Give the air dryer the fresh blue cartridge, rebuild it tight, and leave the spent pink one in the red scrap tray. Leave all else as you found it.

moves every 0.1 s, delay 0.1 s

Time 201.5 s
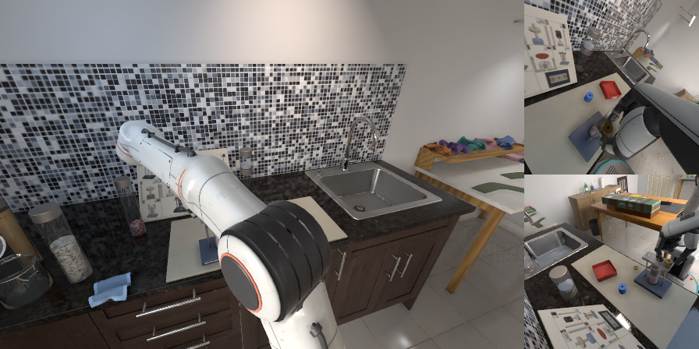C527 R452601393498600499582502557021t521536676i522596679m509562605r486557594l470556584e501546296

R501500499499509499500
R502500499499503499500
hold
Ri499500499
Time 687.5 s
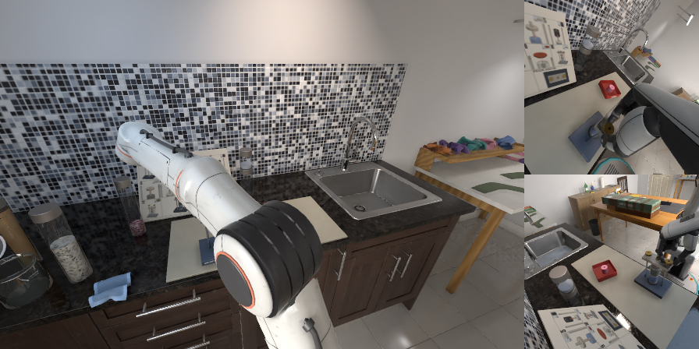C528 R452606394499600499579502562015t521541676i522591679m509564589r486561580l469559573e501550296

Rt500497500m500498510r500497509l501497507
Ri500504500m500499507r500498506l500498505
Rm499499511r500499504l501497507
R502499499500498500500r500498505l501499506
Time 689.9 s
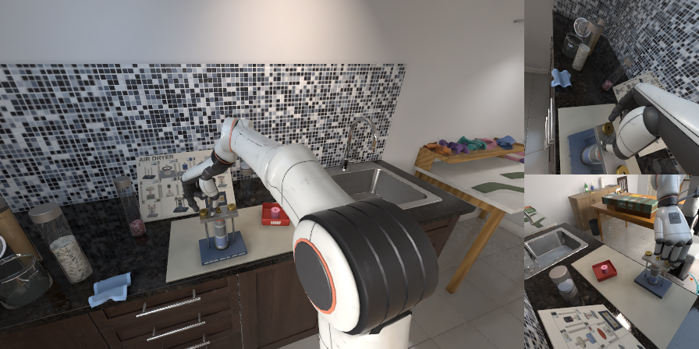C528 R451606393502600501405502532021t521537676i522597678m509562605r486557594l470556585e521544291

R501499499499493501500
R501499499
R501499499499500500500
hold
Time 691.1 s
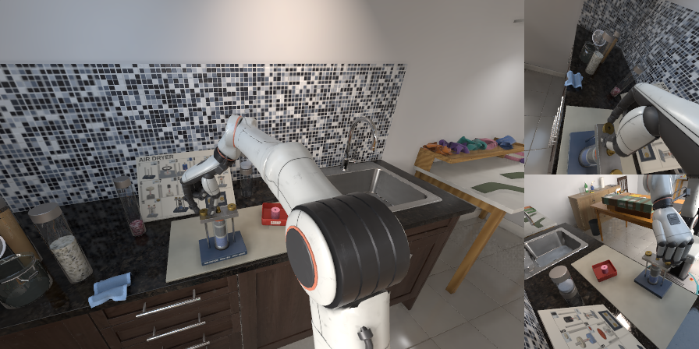C528 R451606393501600500403501523012t522542677i522589679m509562605r486557594l470556585e521545294

Rt501514496i502484495m500499495r500500496l500500496
Rt502517495i503483494r500500496l501500496
Rt501518495i503481494m500500495r500500496l501501496
R502498499500503500500m500500495r500500496l501501496
R502498499500507500500r500500496
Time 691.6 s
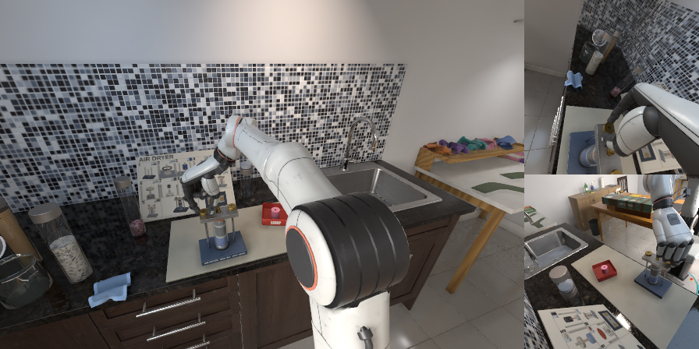C528 R451606393502600500403501523010t522543676i522588678m509562600r486557588l470556580e521544293

R501498499500513500500m500500496r500501496l500501497
R501498499501519500500m500500496r500501496l500501497
R502499499501524500500
R502498499501527500500t503518495m500500496r499501497l500501497
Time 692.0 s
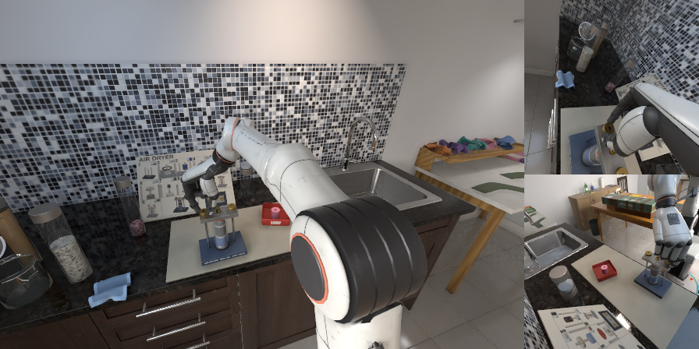C528 R451606393501600499411502545010t520543676i522588678m509562594r487558583l470558575e523542286

R502498499501528500500
R502498500501529499500m500501497r499502498l500501498
R502498500501529499500
R502499499501527499500m500502498r500502498l500501499
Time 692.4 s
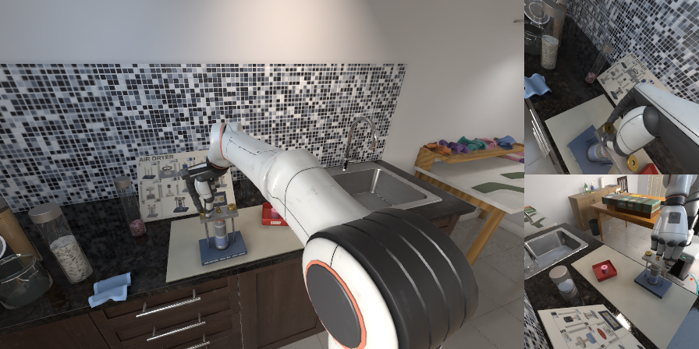C528 R451606394501600498438502579010t521543676i522588678m509562591r486559581l469559573e524541279

R501498499501527499500
R501498499501529499500
R502499499501529499500
R501499499501529499500
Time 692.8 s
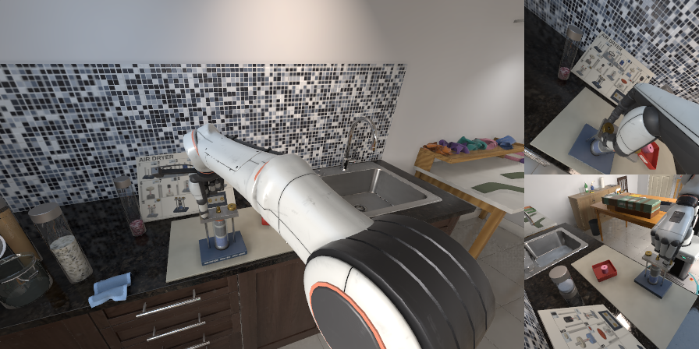C528 R451606394500600498477502597011t522543676i522588678m509564589r486560579l469560572e523541277

R501499499500529498500
R501498500500529498500
R501499500500530499500
R501499499500529499500
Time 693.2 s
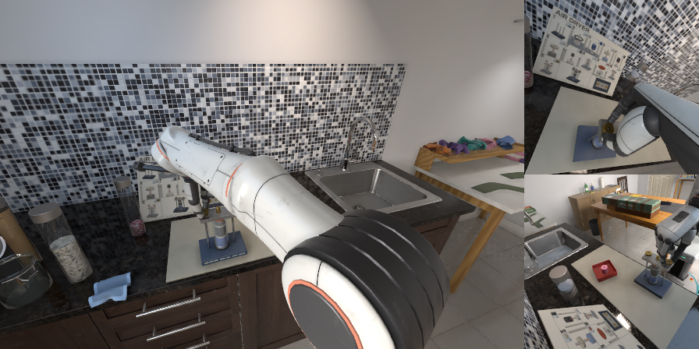C528 R452606394499600499516502599011t522543676i522587678m509564589r486560579l469560572e519542280

R501499499499529498500
R501499500499529499500
R501499500499527499500
R501499499499524499500
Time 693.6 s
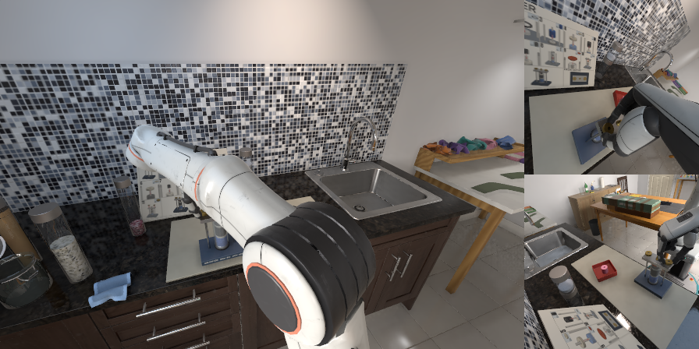C528 R452606394498600499562502579011t521543676i522587678m509564589r486560579l469560572e507547290

R501499500499518499500
R501499500499511499500
R501499499499506499500
hold
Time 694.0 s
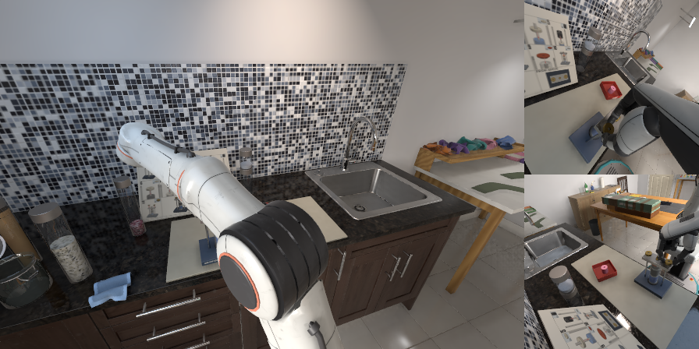C527 R452601393499600499578501563011t521543676i522587678m509564589r486560579l469560572e502545294

hold
Rt503516496i503484495r499501500
Rt501507498i501493498r500501500
Rt500499500i499500500r500499500
Ri500501500r500499500
Rt500498500i500501500
Rt500498500i500502500
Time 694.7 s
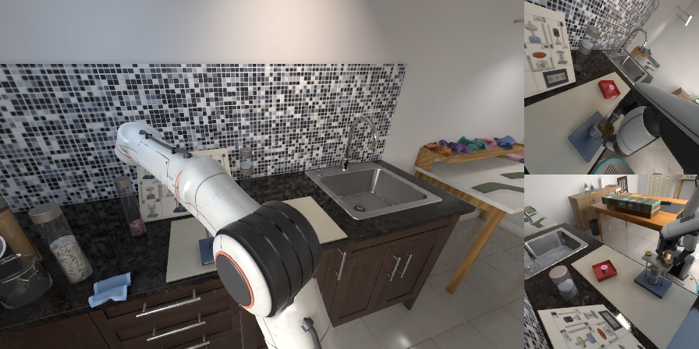C528 R452606394500600499579501561014t520541676i522590679m509564589r486560580l469560572e501550296

Rt500496500i499503500
Rt500495500i499507499m500497505r500500505l501497504
Rt501497500i500505499m500499505r500499505l500498504
Rm500499511r500498510l501497508
Rm500500507l500499504
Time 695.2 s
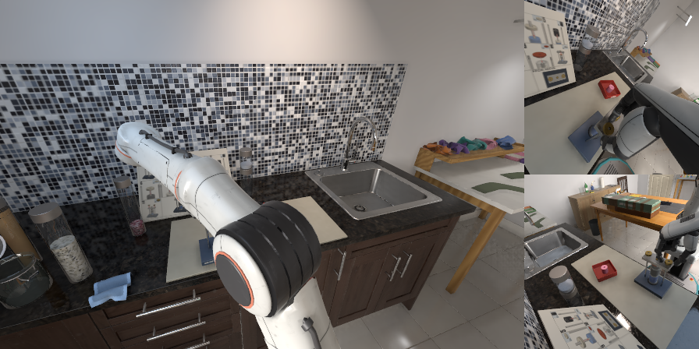C527 R452601393499600499579501561021t521537676i521596678m509562594r486559584l469557576e501545295

R502499499500497500500r500499506
R502499499500492500500m499500503r500500503l500500502
R502498499500483501500m499500503r500500503
R502498499500475501500m500500503l501500502
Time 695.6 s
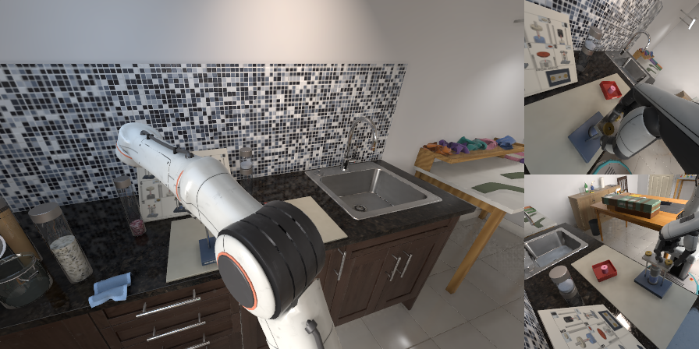C527 R452602393500600498573501568021t521537676i522597678m509562601r486557592l469556581e504543292

R502498499501467501500m500500503r500500502l501500502
R501498499501461501500m500500503l501500502
R501498498501459501500l500500502
R502498498501458502500l500499502
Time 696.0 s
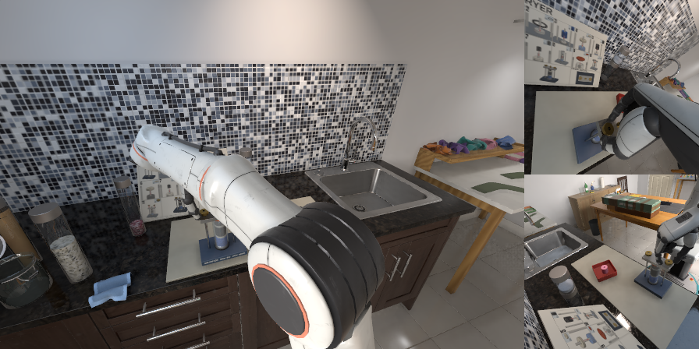C528 R452607394502600497528502596021t521537676i522597678m509561604r486557594l470556583e517542282

R502498498501461502500m500501501
R502498499501467502500
R501498499501469502500
R501497499500471502500
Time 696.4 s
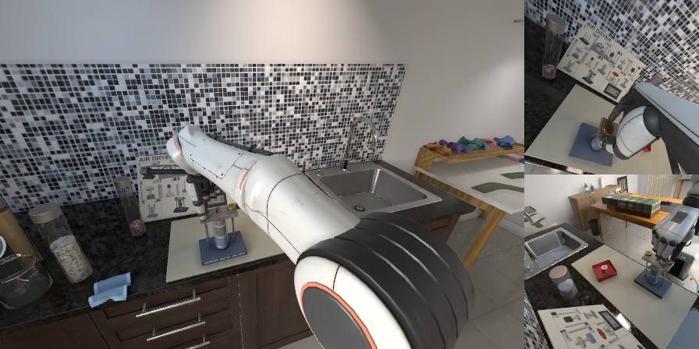C528 R451607394503600498478503598021t521537676i522597678m509562605r486557594l470555585e522541278

R502498500500472502500
R502499500500472502500
R501498500500472502500
R501498499500472502500
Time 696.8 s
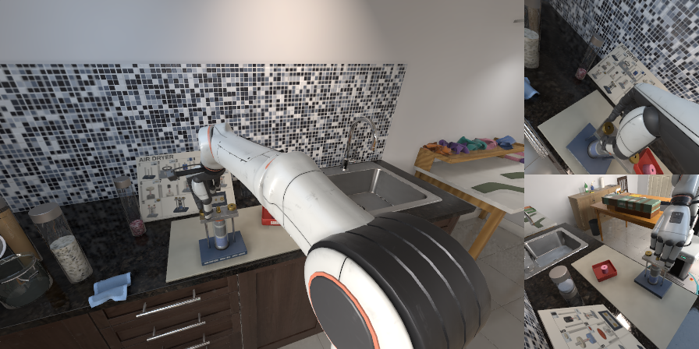C528 R452607394503600499434503575021t521537676i522597678m509562605r486557594l470555585e524541280

R501499499500472501500
R501499499499471501500
R501499499499471501500
R501499500499478501500
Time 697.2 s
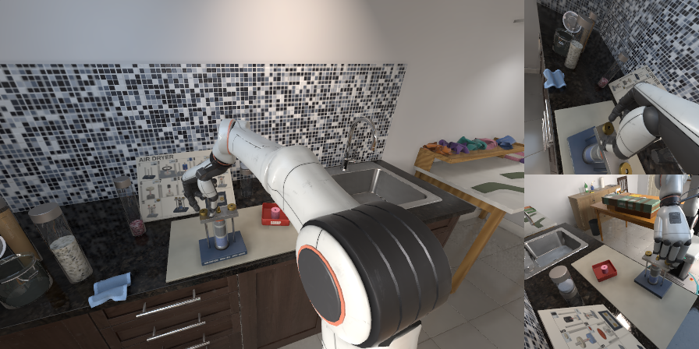C528 R451606393503600501411502545021t521537676i522597678m509562605r486557594l470555585e522542286

R501499500499487501500
R501499499499493501500
hold
hold
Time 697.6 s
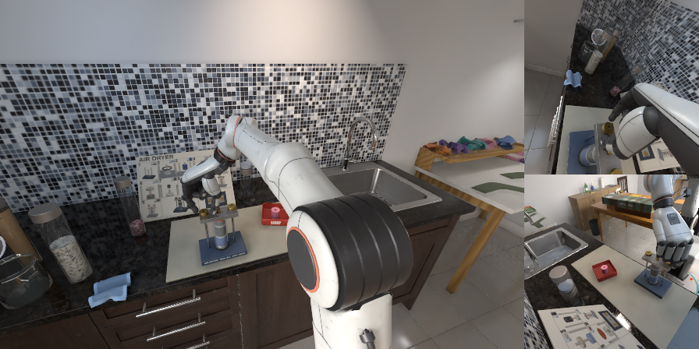C528 R451606393502600501403501522021t521537676i522597678m509562605r486557594l470555585e521545293

hold
Rt500504500i499497500
hold
Rt500504500i500496500
Rt500504500i500496500
